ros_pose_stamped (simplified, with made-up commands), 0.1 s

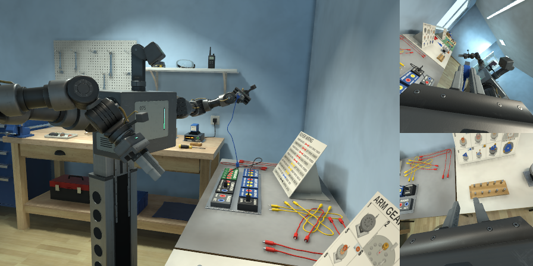R 472 -364 279, 64 30 -71, 42 -91 0, 32. L 309 505 468, 29 -96 5, -78 -21 58, 15. Base. Camera 947 -925 513, -52 84 -16, 85 53 3
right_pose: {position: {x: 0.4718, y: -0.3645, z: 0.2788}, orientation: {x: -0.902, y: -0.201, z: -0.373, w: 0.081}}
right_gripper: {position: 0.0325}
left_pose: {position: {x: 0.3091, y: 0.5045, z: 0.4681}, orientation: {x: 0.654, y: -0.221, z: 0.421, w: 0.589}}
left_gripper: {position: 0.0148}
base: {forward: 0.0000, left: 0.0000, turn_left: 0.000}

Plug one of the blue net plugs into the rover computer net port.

right_pose: {position: {x: 0.4718, y: -0.3647, z: 0.2788}, orientation: {x: -0.902, y: -0.201, z: -0.373, w: 0.081}}
left_pose: {position: {x: 0.2950, y: 0.4690, z: 0.4547}, orientation: {x: 0.665, y: -0.250, z: 0.341, w: 0.615}}
left_gripper: {position: 0.0000}
